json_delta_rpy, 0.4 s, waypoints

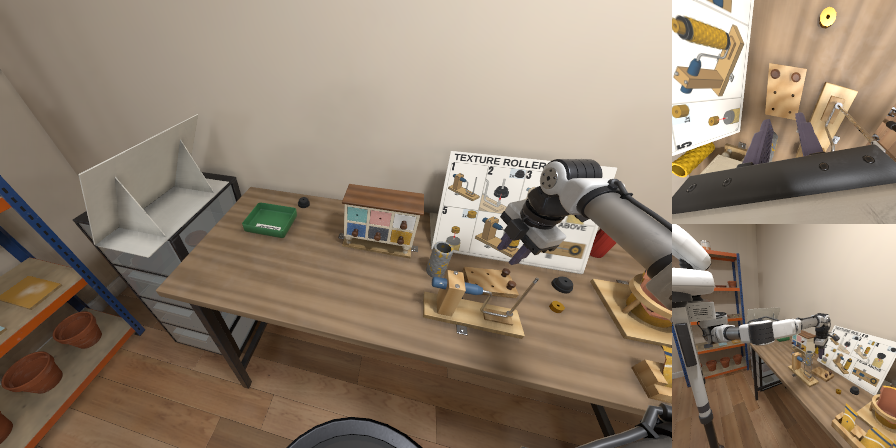R 748 -322 146, 14 0 -99, -91 -39 -13, 33. Base. Camera 253 14 607, 75 12 -65, 16 -99 0

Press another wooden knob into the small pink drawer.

{"arm": {"position": {"x": 1.8, "y": -66.7, "z": -51.5}, "rotation": {"roll": 15.9, "pitch": 13.0, "yaw": -14.9}}, "base": {"forward": 0.1, "left": 0.1, "turn_left": 0.0}}
